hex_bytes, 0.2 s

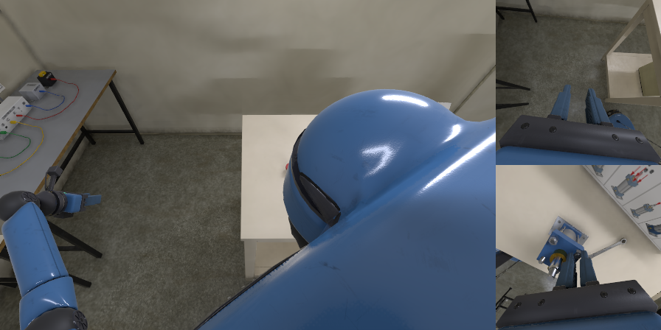R 560 709 540, 0 100 0, 70 0 71, 12. L -521 669 381, 9 82 56, 99 0 -16, 30. Base. Head -48 52. Camera 876, 0 79 62, 100 0 0

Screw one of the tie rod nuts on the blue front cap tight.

7F57FD8008017FE80CB5C800800800800800800AD4800800800800800
